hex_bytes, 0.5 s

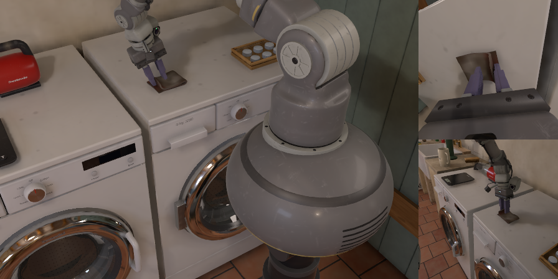R -158 730 1203, 24 96 13, -83 27 -48, 28. Camera 1612, 0 63 78, 100 1 0

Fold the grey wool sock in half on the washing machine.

85D7C0537800800800471
